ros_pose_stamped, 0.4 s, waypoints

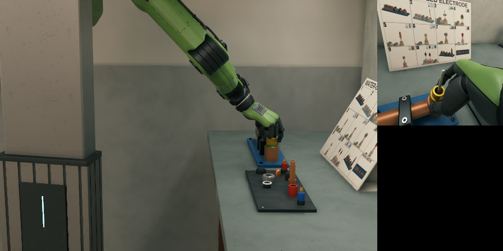R 312 -573 86, 38 -17 -91, -40 -92 1, 20, tips 18 22 125, 21 69 126, 6 45 62, -11 43 55. Base. Camera -1669 -724 560, 95 20 -22, 21 -98 1
pose: {position: {x: 0.3120, y: -0.5731, z: 0.0857}, orientation: {x: 0.956, y: -0.200, z: 0.208, w: 0.046}}
gripper: {position: 0.0205}
thumb: {thumb_x: 0.0182, thumb_y: 0.0219, thumb_z: 0.1245}
index: {index_x: 0.0213, index_y: 0.0694, index_z: 0.1262}
middle: {middle_x: 0.0065, middle_y: 0.0454, middle_z: 0.0623}
ring: {ring_x: -0.0108, ring_y: 0.0435, ring_z: 0.0554}
base: {forward: 0.0000, left: 0.0000, turn_left: 0.000}

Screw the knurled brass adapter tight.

pose: {position: {x: 0.3134, y: -0.5719, z: 0.0847}, orientation: {x: 0.956, y: -0.200, z: 0.208, w: 0.046}}
gripper: {position: 0.0311}
thumb: {thumb_x: 0.0162, thumb_y: 0.0146, thumb_z: 0.1245}
index: {index_x: 0.0180, index_y: 0.0782, index_z: 0.1261}
middle: {middle_x: 0.0065, middle_y: 0.0433, middle_z: 0.0696}
ring: {ring_x: -0.0108, ring_y: 0.0425, ring_z: 0.0604}
base: {forward: 0.0000, left: -0.0001, turn_left: 0.000}
